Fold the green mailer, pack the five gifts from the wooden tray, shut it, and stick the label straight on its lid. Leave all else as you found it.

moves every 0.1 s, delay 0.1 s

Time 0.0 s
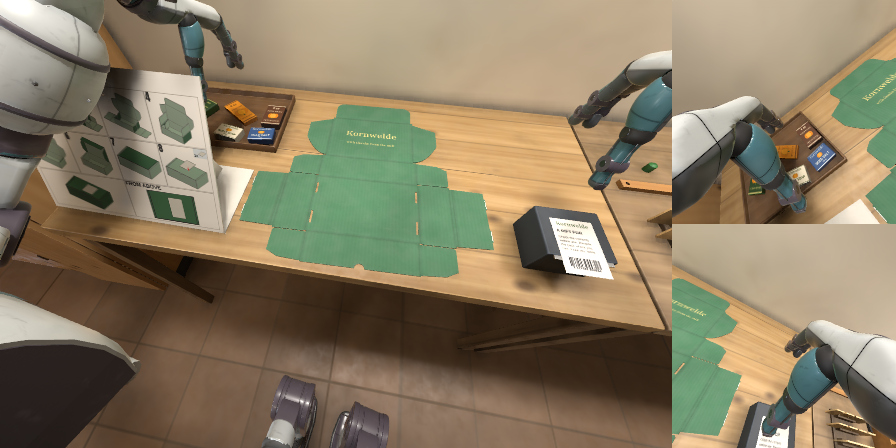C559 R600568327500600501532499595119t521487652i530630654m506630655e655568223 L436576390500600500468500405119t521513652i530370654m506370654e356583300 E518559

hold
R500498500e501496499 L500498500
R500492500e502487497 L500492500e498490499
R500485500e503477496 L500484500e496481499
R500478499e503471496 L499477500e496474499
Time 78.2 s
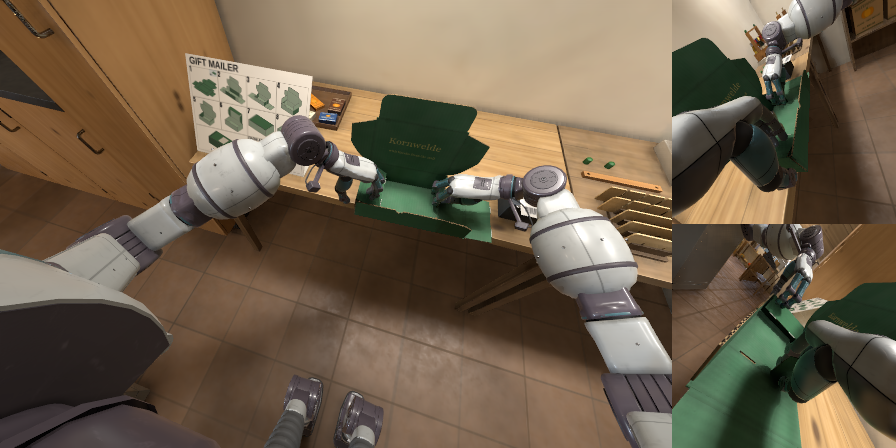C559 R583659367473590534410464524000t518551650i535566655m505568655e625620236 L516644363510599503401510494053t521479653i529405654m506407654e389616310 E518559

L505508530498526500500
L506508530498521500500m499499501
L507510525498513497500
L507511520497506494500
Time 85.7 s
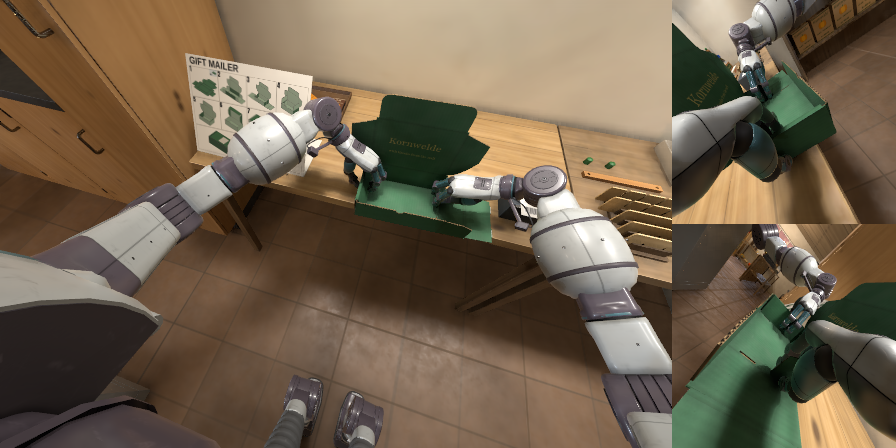C559 R583659367473590534410464524000t518551650i535566655m505568655e625620236 L520656381507600498404507527025t521455651i529410653m506410652e408613323 E518559

Li500490500m500489501
Li500486501m499488502
Li502492501m499499501
Li502499502m499506501
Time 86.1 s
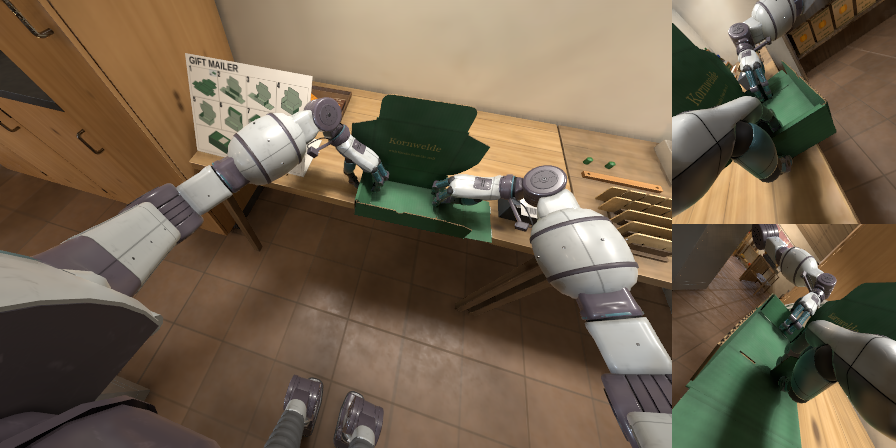C559 R583659367473590534410464524000t518551650i535566655m505568655e625620236 L520656381507600498404507527039t521456651i529395652m506397653e408613323 E518559

Li501505501m500510500
Li499507500m500510499
Lm500512498
hold
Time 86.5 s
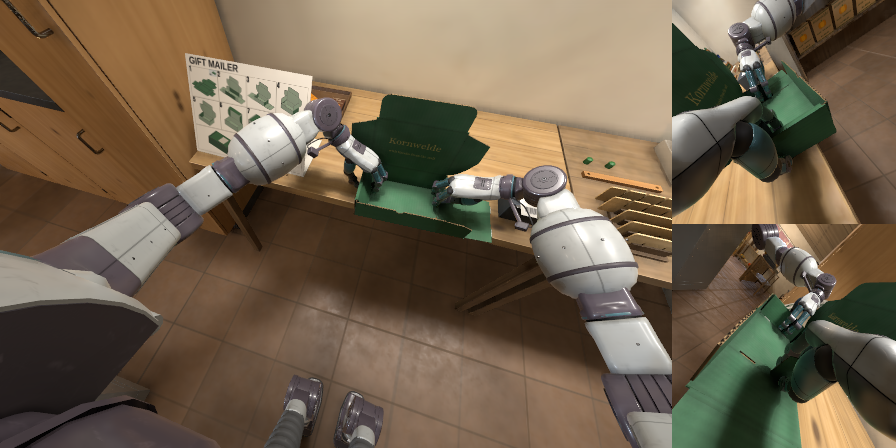C559 R582659367473590534410464524000t518551650i535566655m505568655e625620236 L520657381507600498404507527031t521456651i530402653m505407653e408613323 E518559

Li500501500m501506498
Lm501499499
Lm501493500
L501501501499500499500m501489500
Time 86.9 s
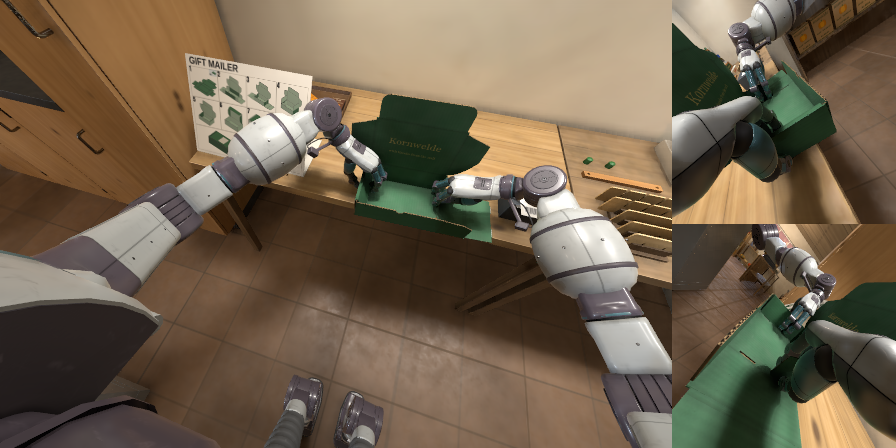C559 R582659367473590534410464524000t518551650i535566655m505568655e625620236 L520657381507600498404507527031t521456651i530403653m506407652e408613323 E518559

L502501501499500497500m500488501
L502503501
L502506501500500501500t500499500i500501500m499502501
L502507501501500503500i500502500m499507500
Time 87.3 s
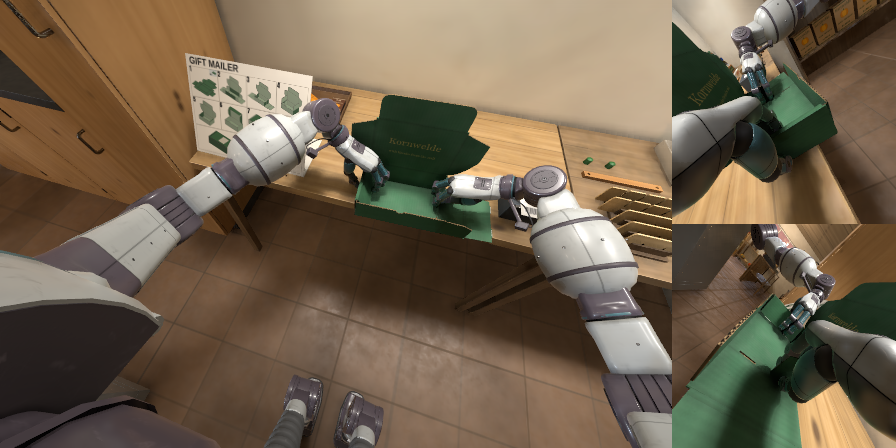C559 R583659367473590534410464524000t518551650i535566655m505568655e625620236 L521657381509600498404509527037t521456651i530402653m506396654e408614322 E518559

Li500503501m500507500
L501503502500500501500m500504500
Li501503500
hold
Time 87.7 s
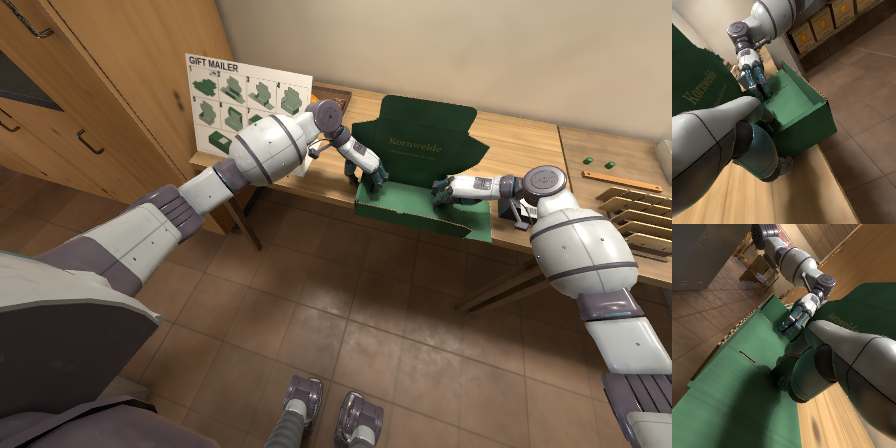C559 R583659367473590534410464524000t518551650i535566655m505568655e625620236 L521658381507600498404507527032t521457651i530404654m506403654e408614323 E518559

L500503501
hold
hold
hold
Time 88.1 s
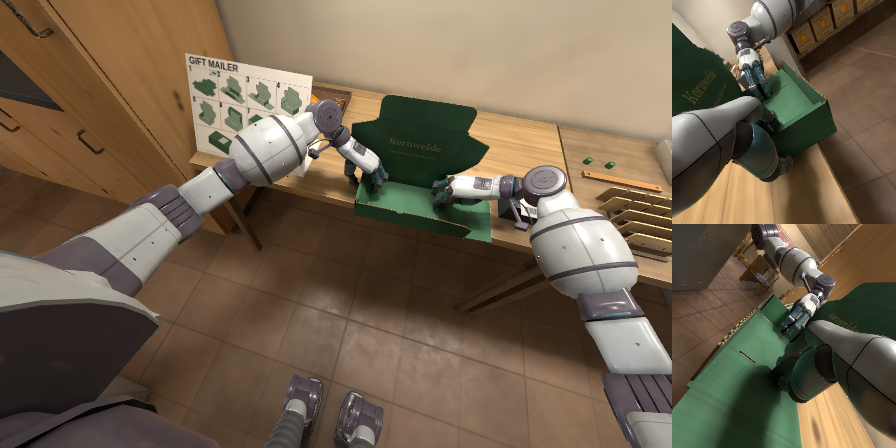C559 R583659367473590534410464524000t518551650i535566655m505568655e625620236 L521658381507600498404507527032t521456651i530405653m506404654e408614323 E518559

hold
L501503501
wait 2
Lt500505501i499498501m500499501
Lt500509502m500502501
Lm500504501
Lt500502500i500502500m500501500
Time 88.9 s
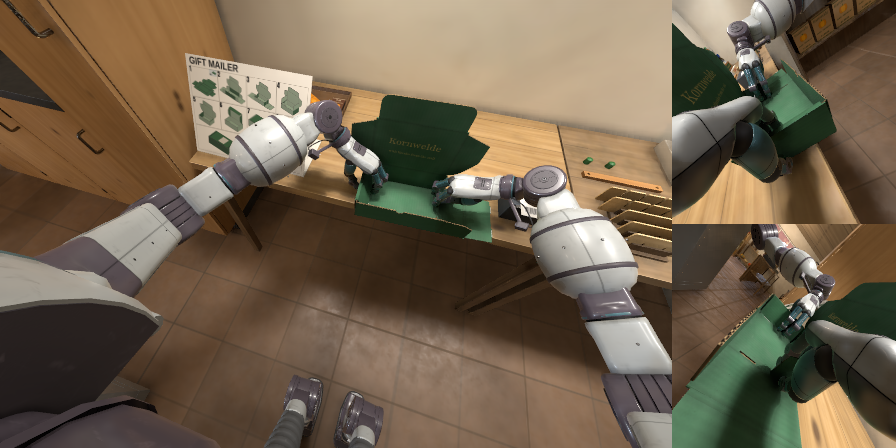C559 R582659367473590534410464524000t518551650i535566655m505568655e625620236 L521658381507600498404507527039t521462653i530403654m506404655e408614323 E518559

Lt501488497i500509499m500503499
Lt502477493i500515498m500506498
Lt503477493i500516498m500508498
Lt502481493i500514497m500507498
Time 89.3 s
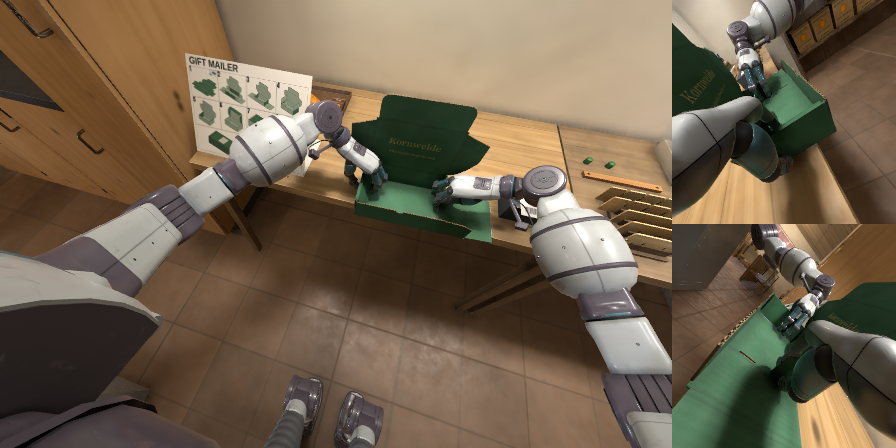C559 R583659367473590534410464524000t518551650i535566655m505568655e625620236 L521658381507600498404507527024t522454650i530411654m506409653e408614323 E518559

Li500514497m500506499
Lt502482493
Li500513497
Lt502481493i500513497m500505499
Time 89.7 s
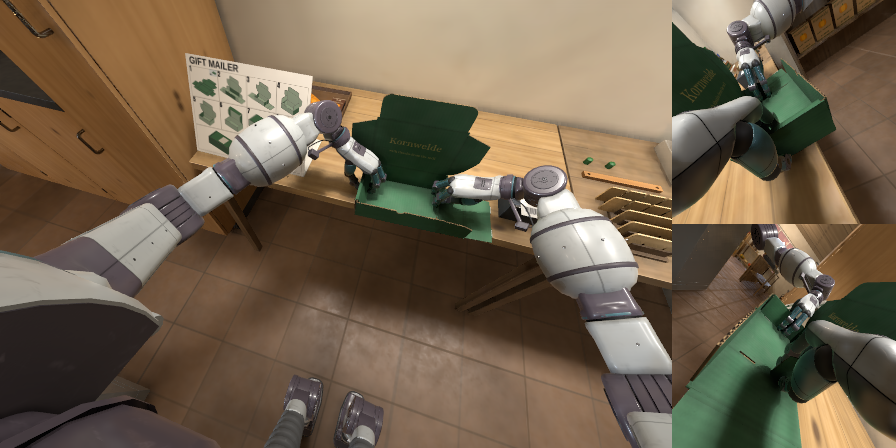C559 R583659367473590534410464524000t518551650i535566655m505568655e625620236 L521658381507600498404507527020t522453650i530413653m506412653e408614322 E518559

hold
Lt502481493
Lt502480493i499512497
Lm501504499
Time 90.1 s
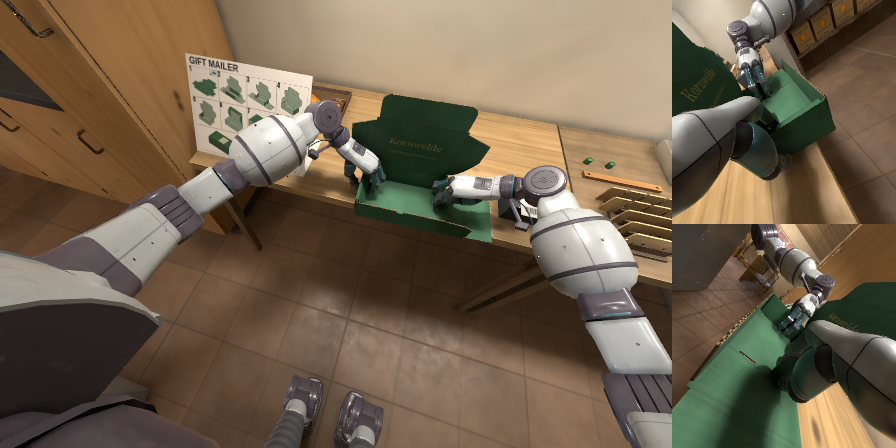C559 R583659367473590534410464524000t518551650i535566655m505568655e625620236 L520658381507600498404507527017t522452650i530414653m506414653e408614322 E518559

Li500512497
hold
hold
hold
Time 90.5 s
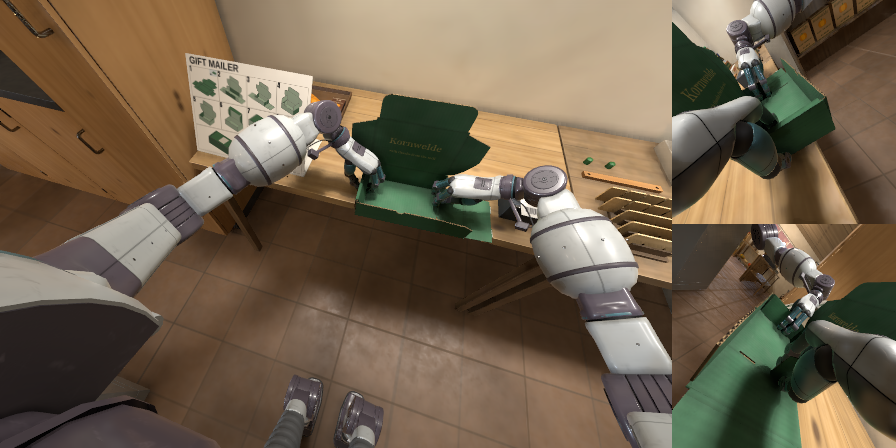C559 R583659367473590534410464524000t518551650i535566655m505568655e625620236 L520658382507600498404507527015t522451651i530416653m506415653e408614322 E518559

hold
hold
L502501501499500497500
L501501501498500494500
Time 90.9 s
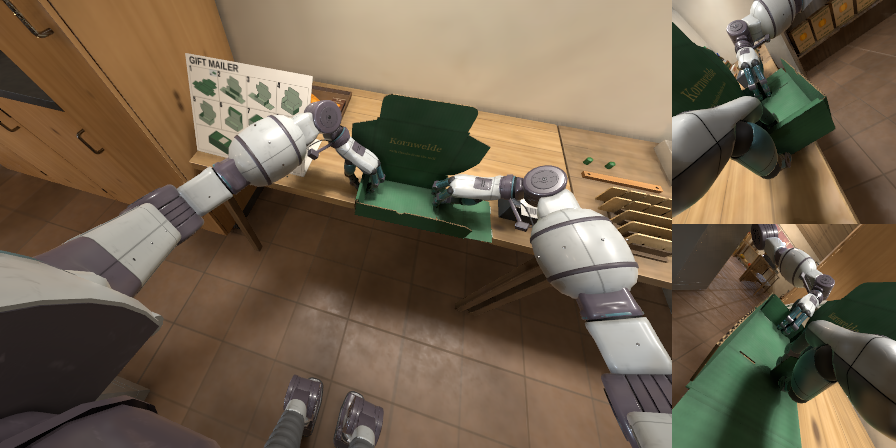C559 R583659367473590534410464524000t518551650i535566655m505568655e625620236 L520658382507600498404507527014t522451651i530416653m506415653e408614322 E518559

L500501501497500492500t502480492i499512497m500504499
L501500502497500490500
L502500501497501490500t502482493m500504499
L502499501497501490500i500511497m500504499
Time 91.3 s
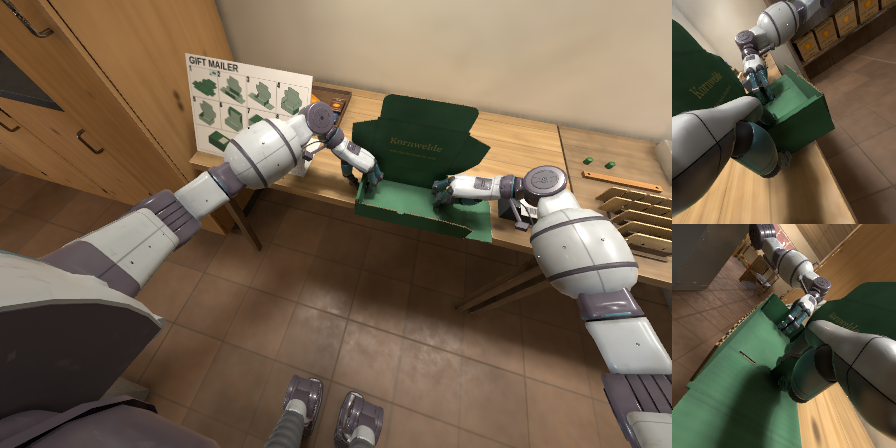C559 R583659367473590534410464524000t518550650i535566655m505568655e625620236 L519658382518598495405519527010t522448650i529418653m506417652e406617319 E518559

Lt502483493
L504500501499500497500
Lt502482493i500510497
Lm500503500
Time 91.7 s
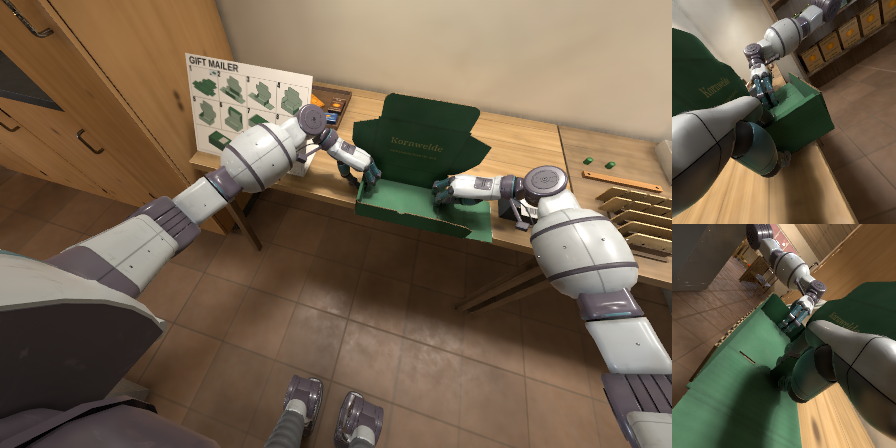C559 R583659367473590534410464524000t518550650i535566655m505568654e625620236 L519658382524597493407525527007t522447650i530420653m506419652e406618317 E518559

hold
hold
hold
L503501501
L501501501500500500500
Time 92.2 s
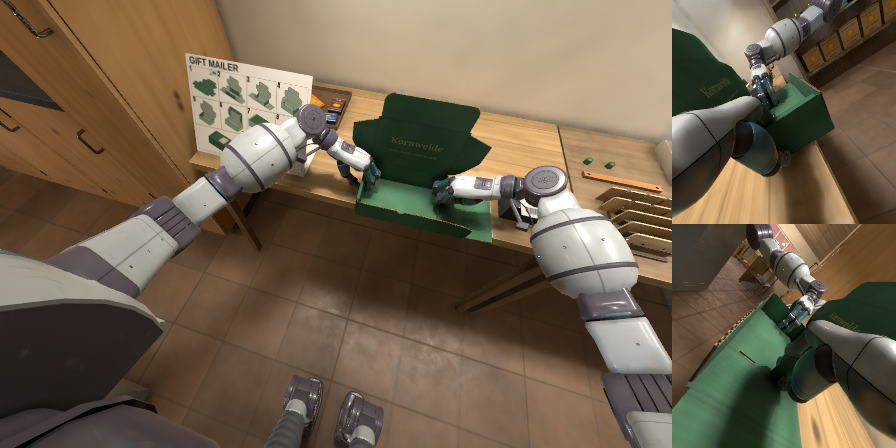C559 R583659367473590534410464524000t518550650i535566655m505568654e625620236 L519658382525597493407525527006t522446650i530420653m506420653e406618317 E518559

L500502502
L500501502t502483493i500511497m500504499
hold
Lm500505498
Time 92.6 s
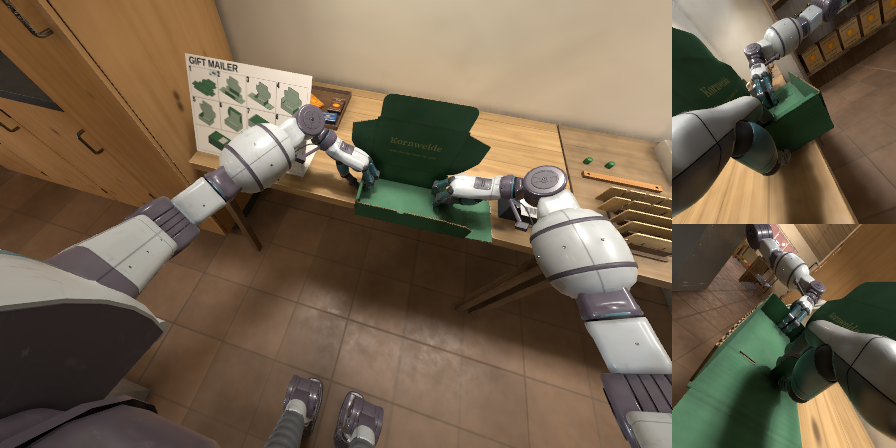C559 R583659367473590534410464524000t518550650i535566655m505568655e625620236 L518658382524597493407525527004t522444650i530420653m506420653e405618317 E518559

hold
Li499512497
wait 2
R499512500500499500500t503511497i496490496m501495498 L502503502502500506500t501487495i500509497m500504498
R499509501t499500500i500499500m500499500 L503505501503500512500t500490497i500507498m500503499
R500505502t500499500i501500500m500501500 L503506501504500515500t500493498i500506499m500502500
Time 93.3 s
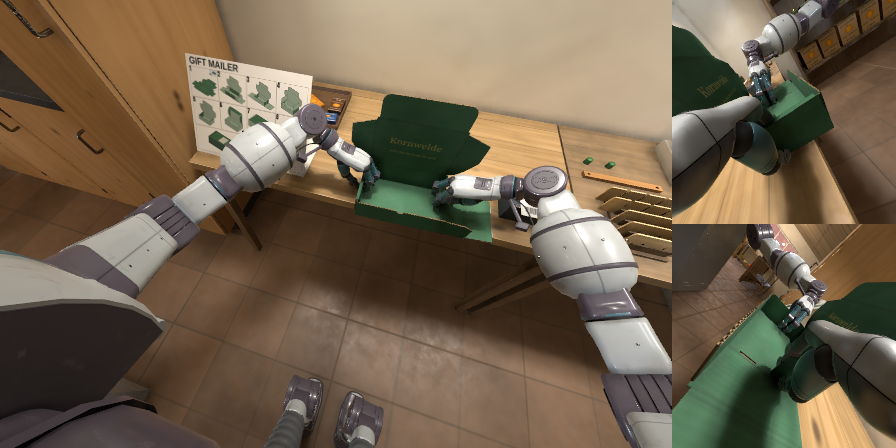C559 R583659367473590534410464524000t518551650i534568656m506569655e625620236 L518658382516599496405517527004t522445650i530420653m506420653e406616319 E518559

R500503503499500501500i501500499 L503506501504500514500t500494498i500504499
R500502503t500498500m500500499 L502506501503500509500t500495498m500501499
R500501502t500498500i500500499m500501499 Lm500502499
R500500501t500493501i500504500m500505500
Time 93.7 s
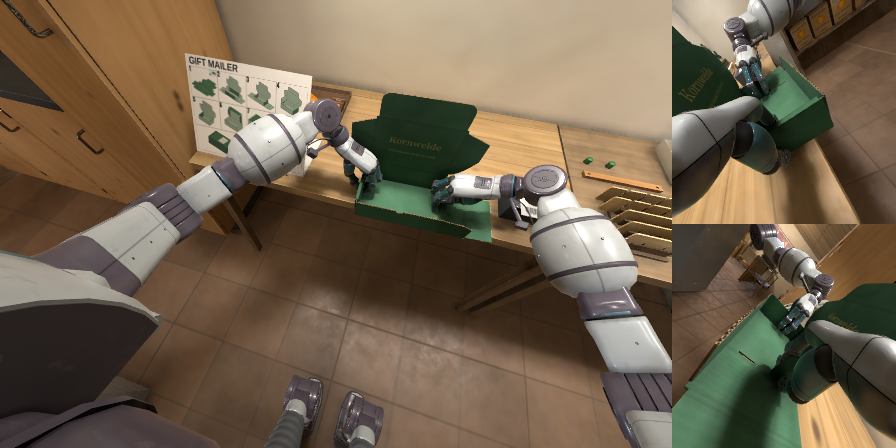C559 R582659367472590533410464524001t518549650i536569655m505570655e625620236 L519658382504600500404504528006t522446651i530420653m506420653e407613323 E518559

R500496501t502486502i498513500m500510499e504497500 Li500503500m500501500
R500482501t503481503m500510500e508493500 Lt499495499
R500467501t504484503i497507500m500506500e511489501 L499507501500500501500
R500455501t502495501i496501499e512486502
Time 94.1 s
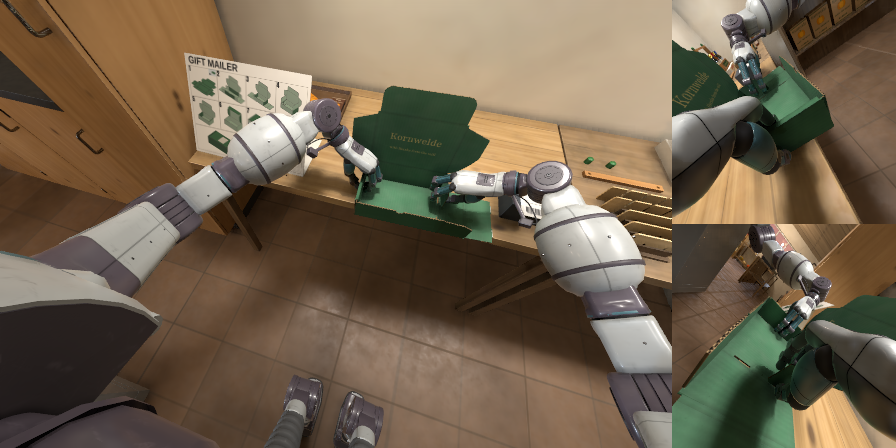C559 R582651367472590534410463524030t521531653i533581655m505581654e627617236 L518658382504600499404504528006t522446651i530420654m506420653e407613323 E518559

R497453500t500503500i497499500e512485504
R483460496496499499500t500506500 Lm500502499
R466471491492498497500i499500500
R450483487489498495500
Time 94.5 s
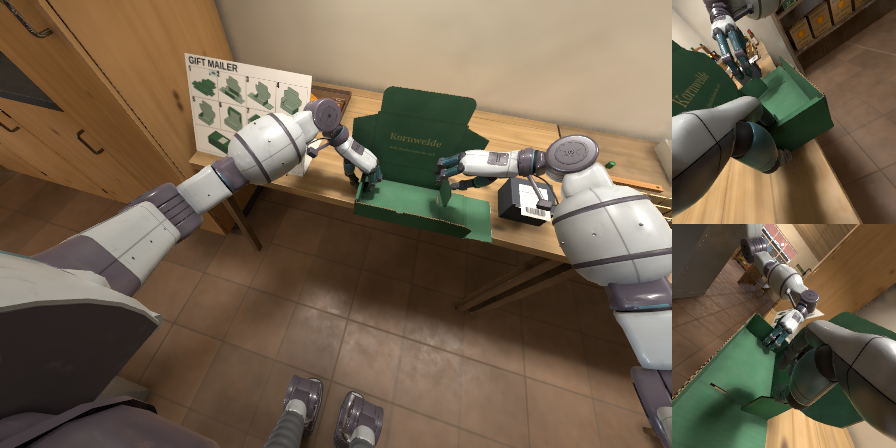C559 R576635365474592529409467525026t522534653i530581655m505581654e631612239 L518658382504600499404504528006t522446652i530420654m506420653e407613323 E518559

R441491485487498495500
R437496484486497495500
R437497486486497495500
R441499493489498496500
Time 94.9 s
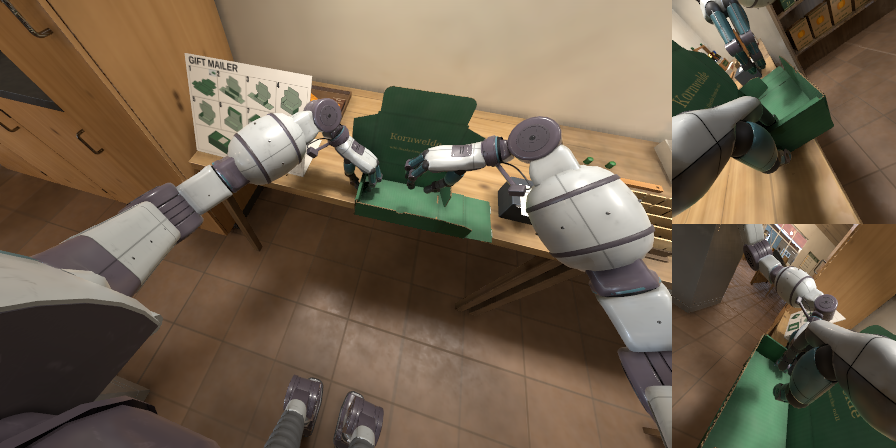C559 R552632358481598511406479527026t522535653i530581654m505581654e628611249 L519658382504600499404504528006t522446652i530420654m506420653e407613323 E518559

R445503502493499498500
R451506510
R456508514
R465508516
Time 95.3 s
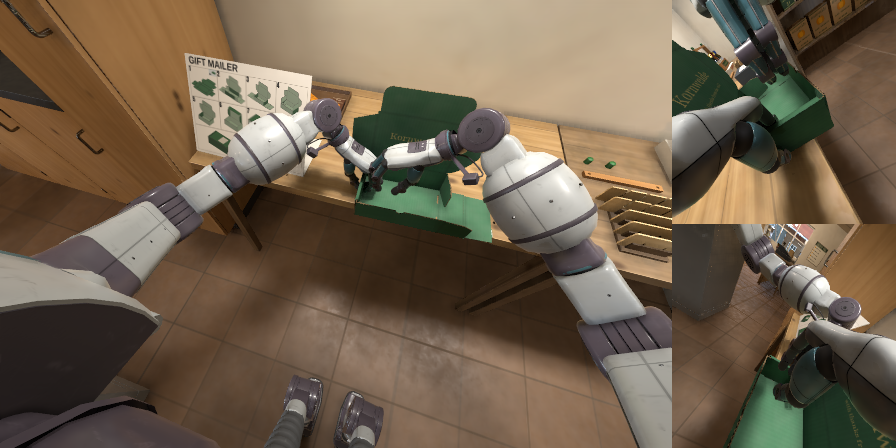C559 R531634360483598504405483528026t522535653i530581654m505581654e618613260 L519658382504600499404504528006t522446652i530420654m506420653e407613323 E518559

R474507516
R485504511
hold
hold
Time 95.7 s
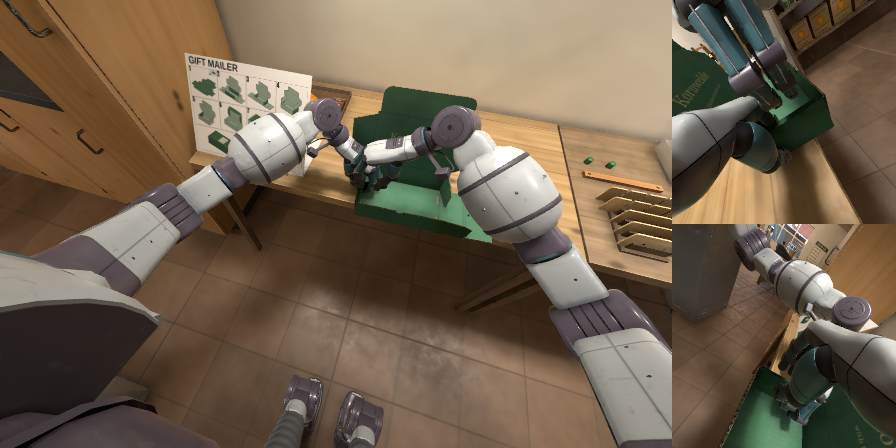C559 R524635365483598504405482528026t522535653i530581654m505581654e613615265 L519658382504600499404504528006t522446652i530420654m506420653e408613323 E518559

hold
hold
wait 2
R500500500
Lt498495498m500502500
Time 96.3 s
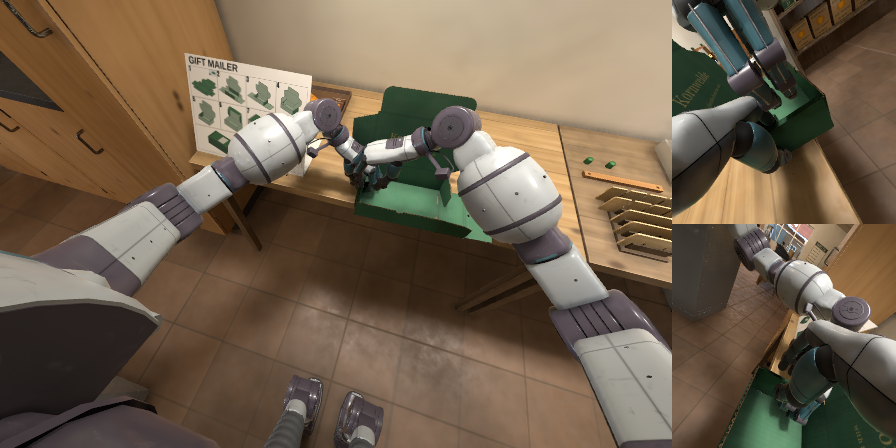C559 R524635364483598505406482528026t522535653i530581654m505581654e613615265 L519658382504600499404504528006t522446652i530420654m506420653e407613323 E518559

hold
hold
R499510501
R498518500
R498520500
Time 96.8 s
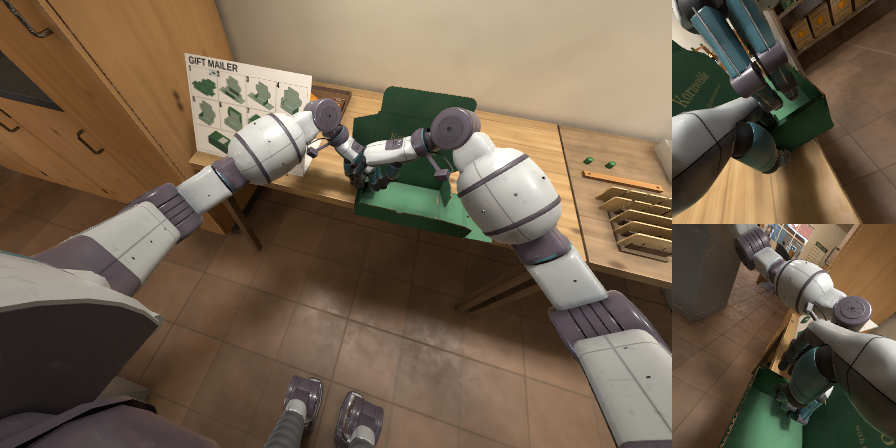C559 R523638364483598505406482528026t522535653i530581654m505581654e612616264 L519658382504600499404504528006t522446652i530420654m506420653e407613323 E518559

R500516501
R501513501
R501514501
R501518501m500500501
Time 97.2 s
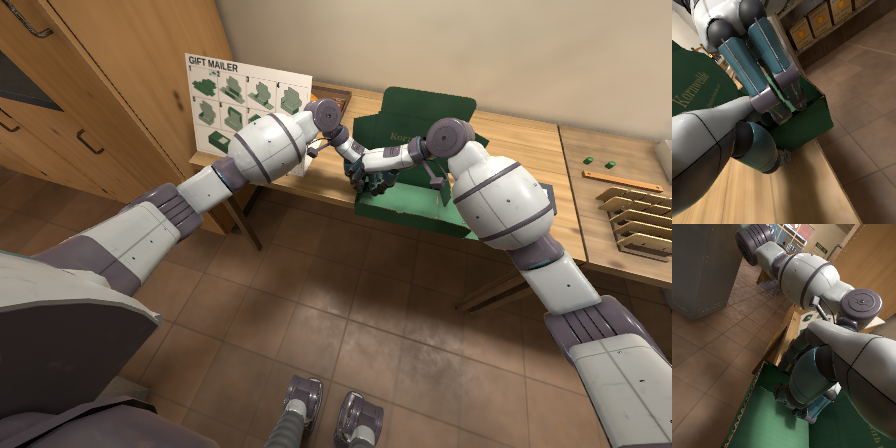C559 R523642365482598506406481527025t522535653i530581654m506581653e611618263 L519658383504600499404504528006t522446651i530420654m506420653e408613323 E518559

R502522501m500500502
R503526500m500501504
R503530500
R502531501i500500501
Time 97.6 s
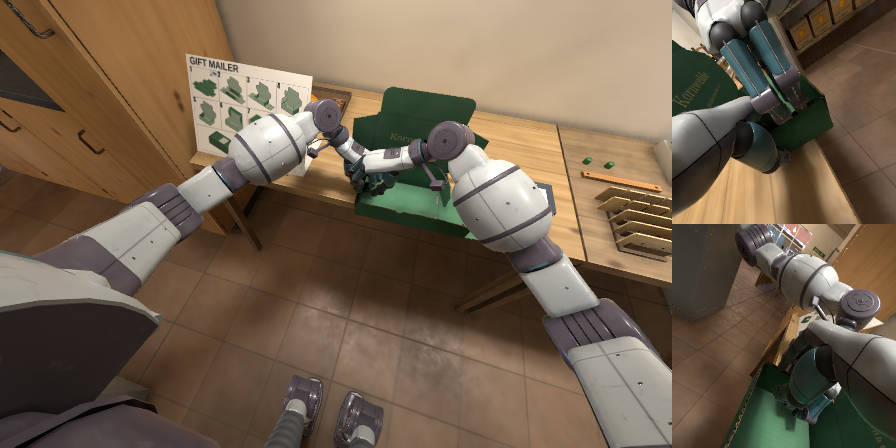C559 R523642365479598507406478527025t522535653i530581654m506580652e611619263 L519659383504600500404504527006t521446651i530420654m506420654e408613324 E518559

Rm500501505
Rm500502505
Rm500502506
Rm500503506
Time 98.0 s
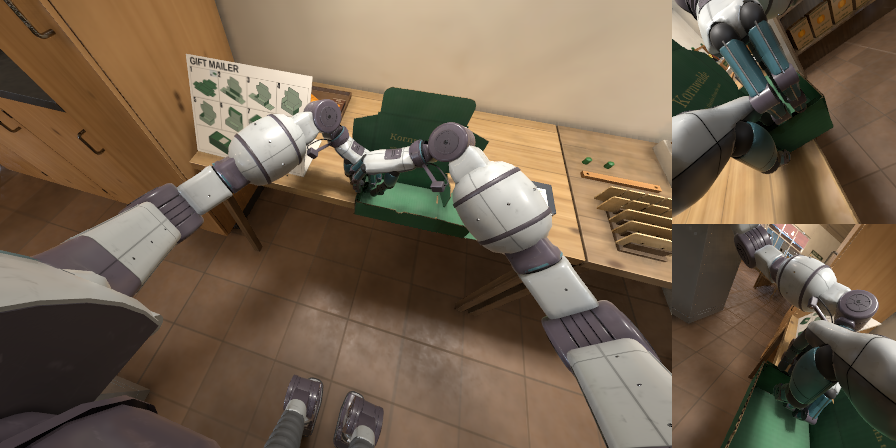C559 R523642366478597508406477527024t522535653i530580654m506579652e611619263 L519658383504600500404504527006t521446651i529420654m506420654e408613324 E518559

hold
Ri500501501m500504506
R502527501497500495500m500505506 Lt500488495i500507498m500505497
R501519501497500497500m499505507e501499500 Lt502480491i500512496m500508496
R500512501498500498500 Lt502479491i500513497
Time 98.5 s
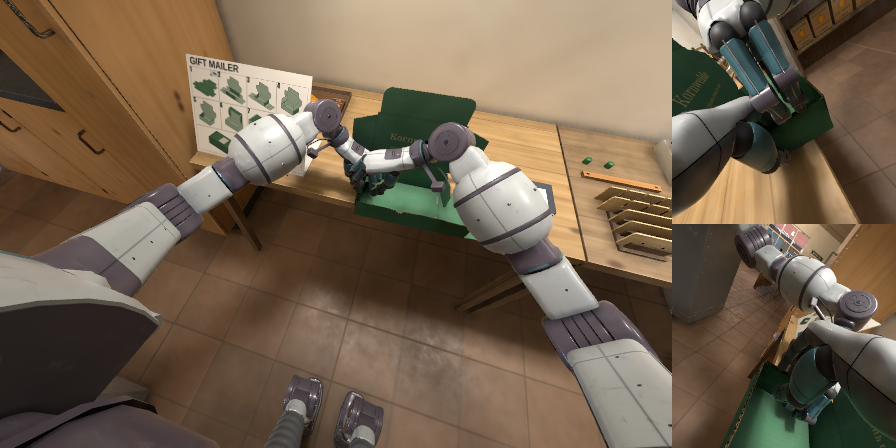C559 R523642366478597508406476526024t522535653i530580655m506579653e612619262 L519658383504600500404504527005t521445651i529420653m506420653e408613324 E518559

R499505502498500499500m499506507 Li500513497
R503495500498502500500
R511482496497506501500m499509504
R528476492495513503500m500504500
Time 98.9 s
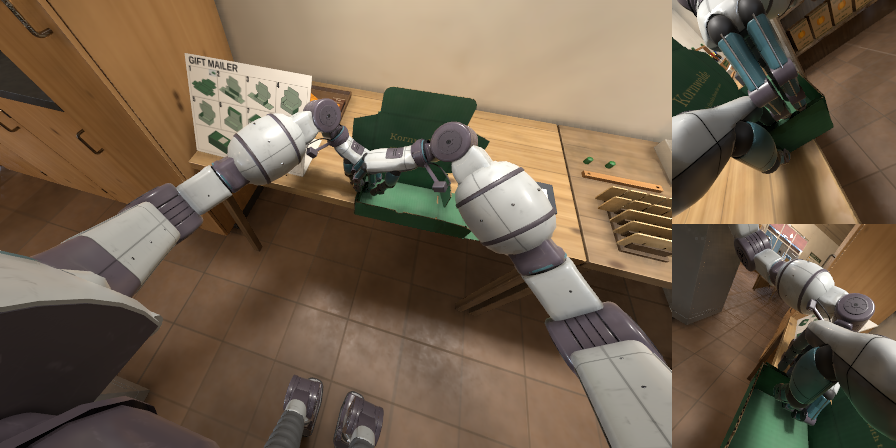C559 R523640364477597508407475527026t522535653i530581655m505581659e612618261 L519658382505600499404505527004t521445651i530421654m506421653e407613323 E518559

R550482487493522506500i500500499m500499497
R565494484491529508500m501496496
R571499484491532510500m501496496
R568501486491533511500
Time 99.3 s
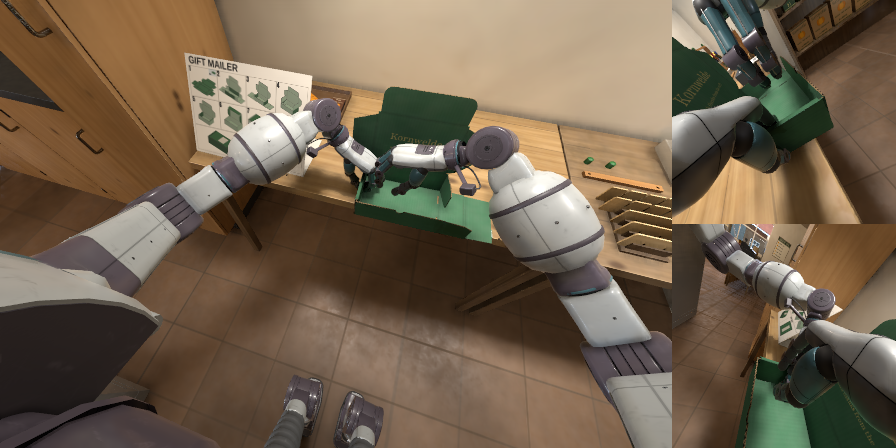C559 R543633359471595507424472559026t522535653i530581654m506582656e626617240 L518658382505600499404505528004t521445651i530421654m506420653e407613323 E518559

R563505487491534512500m500499499
R558508488492535512500
R556509489493535513500
R554510489493535513500
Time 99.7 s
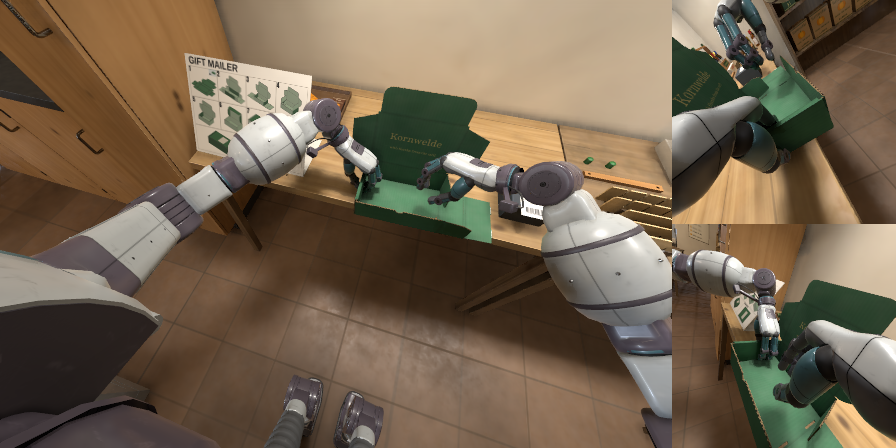C559 R568634353460591513465471589025t522535653i530581654m506581654e633616215 L519658382505600499404505528004t521445651i530421654m506420653e407613323 E518559

R552511489493535513500
R548510490493533511500
R541509492494528509500
R529507495496520506500
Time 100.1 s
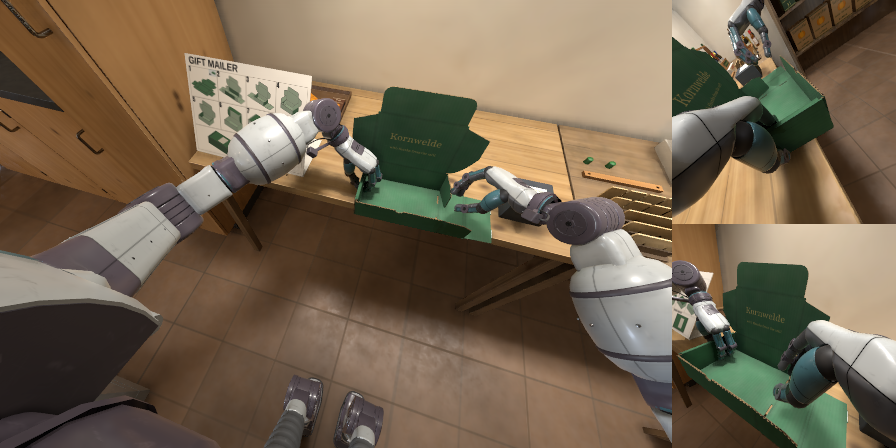C559 R588636350453584526514478597025t522535653i530581654m506581654e631619199 L518658382505600499404505528004t521445651i530421654m506420653e407613323 E518559

R514505498498510503500
hold
hold
hold
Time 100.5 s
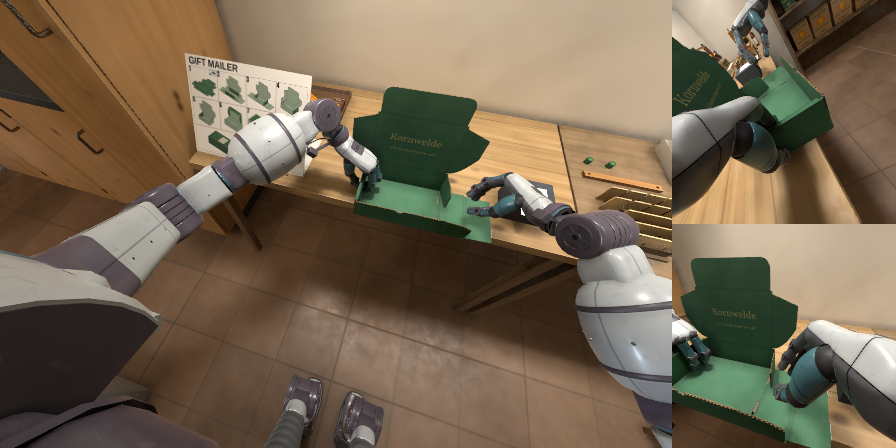C559 R593637349453583530527481594025t522535653i530581654m506581654e630620196 L519658382504600499404505528004t521445651i530421654m506420653e407613323 E518559

hold
hold
R500511512500502501500t500504500i500498500m500496500
R500521523500504501500t500505500i500496500m500495500
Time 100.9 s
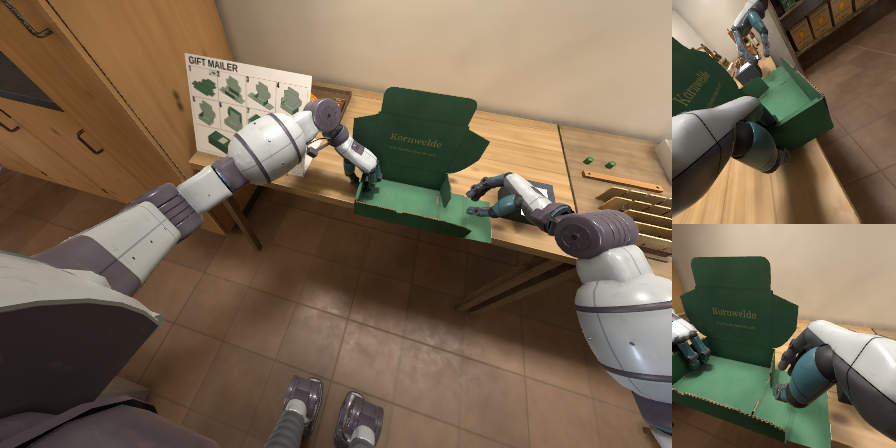C559 R594638350453583530528481594024t522536653i530580654m506580655e629621198 L519658382504600499404505528004t521445651i530421654m506420653e407613323 E518559

R499529531499506502500t500505500m500495500
R499528532499507502500t499505500i500496500m500495500
R494526528500509503500t499505500i500496500m500495500
R488521521500512504500t500505500i500496500m500495500
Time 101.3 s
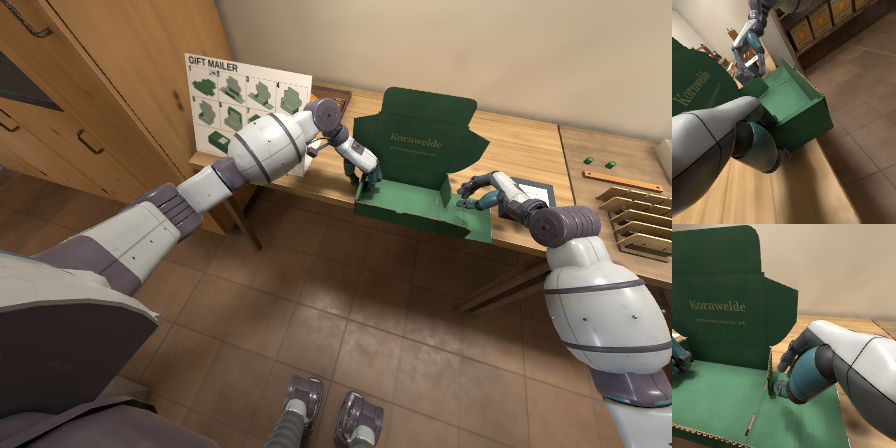C559 R593649362453581534537483591011t521543653i530575654m506573655e619630207 L519658382504600499404505528004t521445651i530421654m506420653e407613323 E518559

R480513510501515505500t500505500i500496500m500495500
R476505502502517505500t500505500i500496500m500495500
R474502500502518506500t500505500i500496500m500495500
R475501503503518506500t500505500i500495500
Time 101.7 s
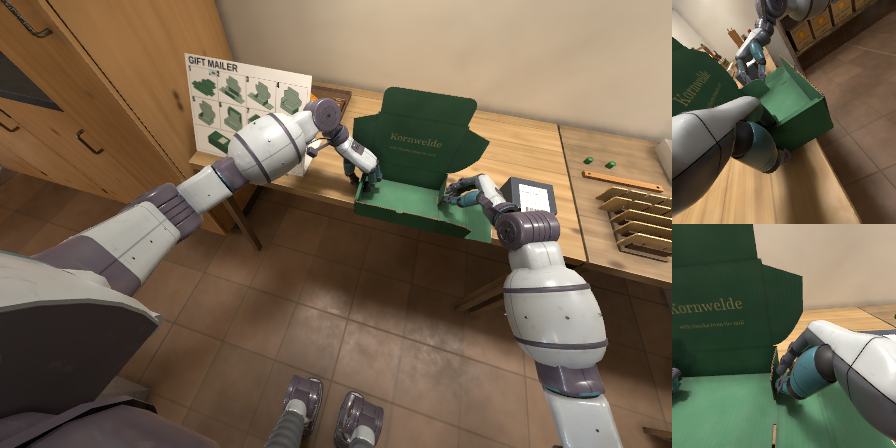C559 R584652365455577545557486581000t521549653i530571655m506566655e599643207 L519658382504600499404505528004t521445651i530421654m506420653e407613323 E518559

R474502509503518505500t500503500i500495500
R472503515503518504500i500495500
R474503521502517504500t501507498i500497499m500498499e441516519
R479504522502515503500t501512496i500494497m500496498e466507519
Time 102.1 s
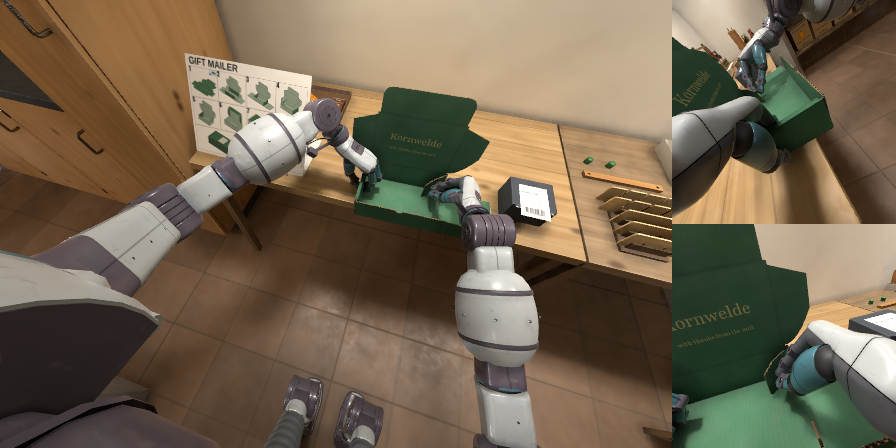C559 R574652371462572558575488564000t521551654i530566655m506564655e572653212 L519658382505600499404505528004t521445651i530421654m506420653e408613323 E518559

R489502516502509501500t502517494i499491496m500495498e486502513
R497502505t503523491i499486494m500493497e498501503
R509500490499495498500t503522491e526495490
R518499480497488497500t503517493i499489495m501496497e552488480
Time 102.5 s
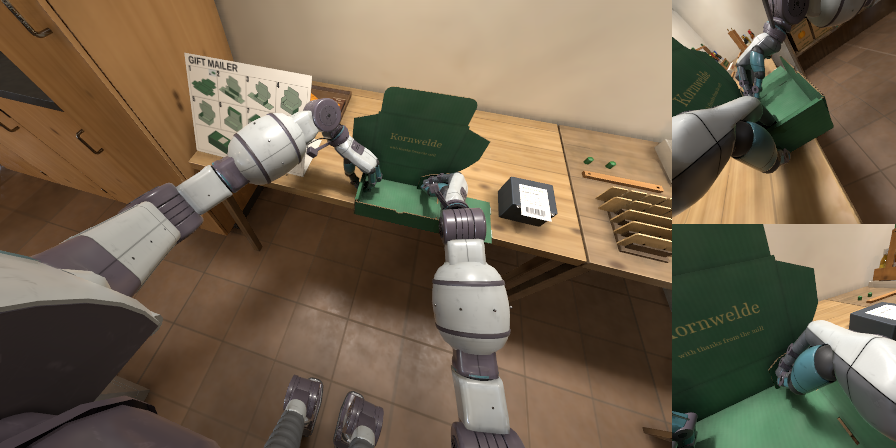C559 R572652373465571561579487560000t521555653i530566654m505562654e572653213 L519658382505600499404505528004t521445651i530421654m506420653e408613323 E518559

R529498477496482495500t502514494i499490496m501497498e564481479
R534497479496479494500t503517493i499488495m501496498e571474482
R535491481497478493500t504523490i500484493m500494497
R532484481498479491500t504524489i500483493
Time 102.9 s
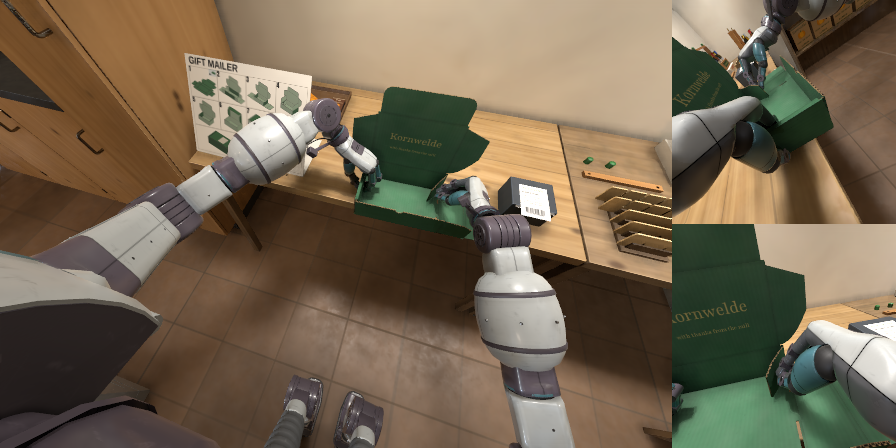C559 R583651364457577547560484579000t521555652i530567654m506562653e599643206 L519658382505600499404505528004t521445651i530421654m506420653e407613323 E518559

R523473474499485489500t504523490i499484493
R513466466501490489500t503521491i498485494
R506466466502494490500t503521491
R504473473501496492500m501495497
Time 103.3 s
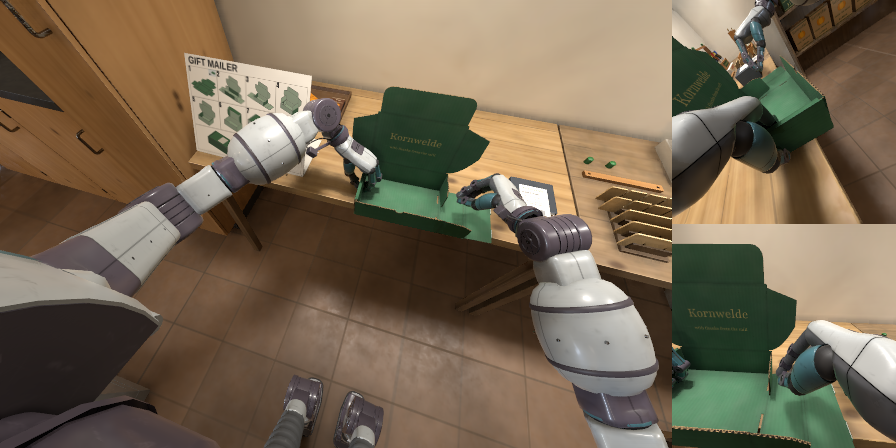C559 R590639352463583542544476587000t520556652i529567654m505562653e618631196 L519658382505600499404505528004t521445651i530421654m506420653e407613323 E518559

R502485485500497495500t504520492i500486494
hold
Ri499485494
Rm501495498
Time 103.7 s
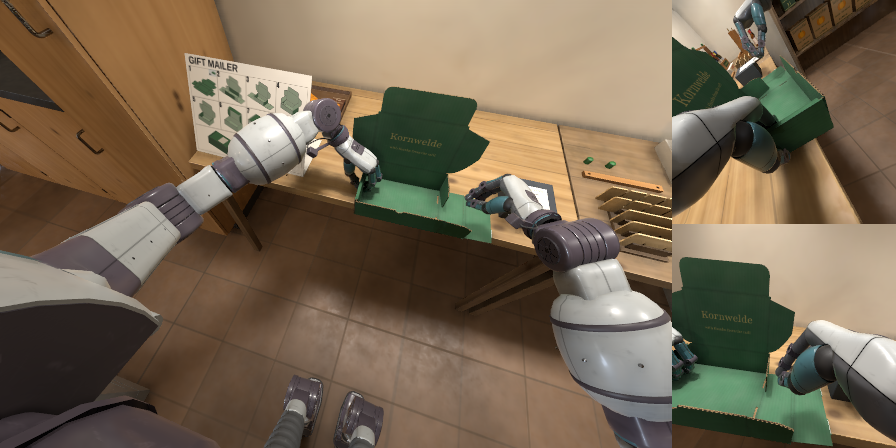C559 R591635347466584541540474588000t521555652i530566654m506562653e621628193 L519658382505600499404505528004t521445651i530421654m506420653e407613323 E518559

Rt503519492i499486494
Rt503518493i499487495m501496498
Rt503517493
Ri499487495
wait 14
Lt503479490m501508497
hold
hold
hold
hold
hold
hold
hold
hold
hold
hold
R495505485502497493500t503514494i500490495m500498498
